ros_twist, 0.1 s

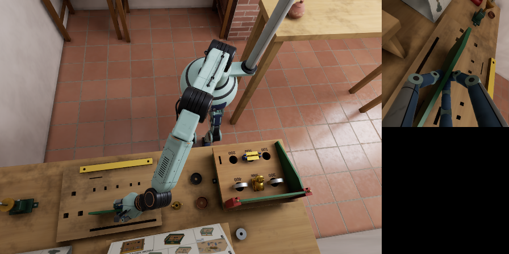R 564 -497 911, 1 -69 -73, -100 -2 1, 3, tips 0 -13 147, 6 5 145, -5 6 144. Base. Camera 664 -277 1870, -42 12 -90, 13 99 7

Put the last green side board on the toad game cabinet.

twist: {linear: {x: 0.001, y: 0.046, z: 0.108}, angular: {x: -0.02, y: 0.07, z: 0.26}}
gripper: {position: 0.002}
thumb: {thumb_x: 0.000, thumb_y: -0.012, thumb_z: 0.011}
index: {index_x: -0.050, index_y: 0.040, index_z: -0.020}
middle: {middle_x: 0.000, middle_y: 0.000, middle_z: 0.000}
cmd_vel: {linear: {x: 0.000, y: 0.000}, angular: {z: 0.00}}
